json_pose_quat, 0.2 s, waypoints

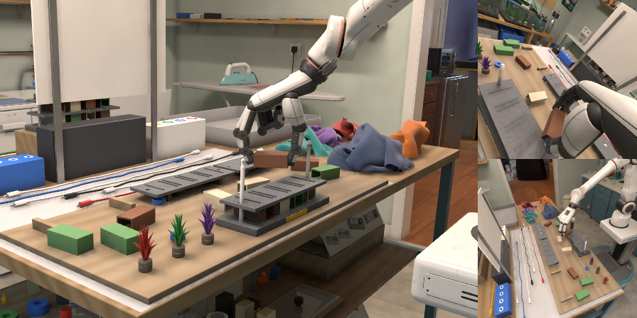R 581 -5 966, 1 -1 -100, 90 43 1, 66, tips 21 22 176, 34 109 178, 9 109 178, -14 60 79, -31 60 72. Base. Camera -74 975 1233, 59 -78 -23, -79 -61 3
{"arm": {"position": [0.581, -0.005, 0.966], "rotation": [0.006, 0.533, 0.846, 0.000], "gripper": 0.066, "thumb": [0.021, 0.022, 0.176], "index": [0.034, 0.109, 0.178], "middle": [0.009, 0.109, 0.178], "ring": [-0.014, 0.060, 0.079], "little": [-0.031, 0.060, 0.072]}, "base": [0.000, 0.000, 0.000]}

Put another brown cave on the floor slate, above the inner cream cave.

{"arm": {"position": [0.565, 0.021, 0.964], "rotation": [0.000, 0.588, 0.809, 0.003], "gripper": 0.051, "thumb": [0.022, 0.034, 0.175], "index": [0.033, 0.103, 0.178], "middle": [0.009, 0.102, 0.177], "ring": [-0.014, 0.061, 0.079]}}
